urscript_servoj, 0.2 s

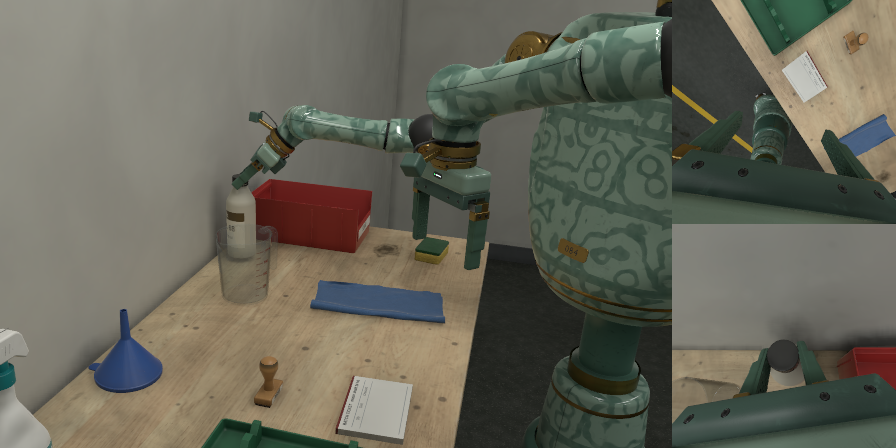R joints 10 49 23 64 56 -60 14, 434 -747 1099, 59 -39 -71, -54 -84 1, 37. L joints 107 8 -111 93 -98 85 -126, 413 -4 1211, 0 0 -100, 0 -100 0, 110. Torso joints 544. Camera 989 680 1570, -47 -81 -35, -87 49 3
servoj([0.1729, 0.8639, 0.4010, 1.1157, 0.9853, -1.0465, 0.2472]) # right
rq_move(170) # right
servoj([1.8741, 0.1480, -1.9404, 1.6168, -1.7151, 1.4777, -2.1991]) # left
rq_move(0) # left
set_torso([0.544])

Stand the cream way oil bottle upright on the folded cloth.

servoj([0.0020, 0.8802, 0.5301, 1.2957, 1.1084, -1.1350, 0.2347]) # right
rq_move(255) # right
servoj([1.8754, 0.1510, -1.9400, 1.6245, -1.7169, 1.4759, -2.1933]) # left
